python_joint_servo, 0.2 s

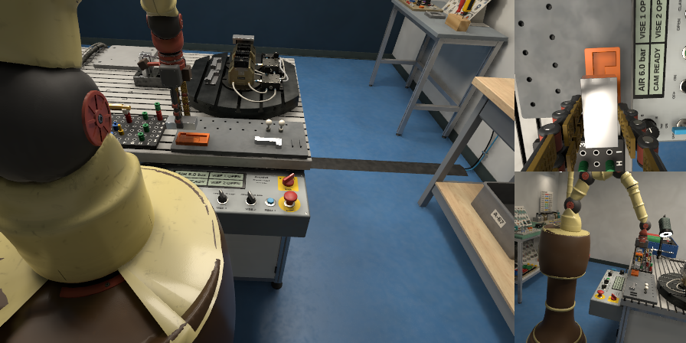R joints 11 23 39 89 -2 30 94, 570 -107 999, 0 -2 -100, -97 23 0, 41. Torso joints 410. Base. Camera -250 -154 1505, 72 -18 -67, -21 -98 4
arm.servo_j([0.189, 0.395, 0.680, 1.546, -0.031, 0.518, 1.637])
arm.gripper.move(0.041)
torso.move(0.410)
base.move(0.000, 0.000, 0.000)

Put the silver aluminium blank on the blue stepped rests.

arm.servo_j([0.095, 0.411, 0.671, 1.527, -0.014, 0.529, 1.718])
arm.gripper.move(0.032)
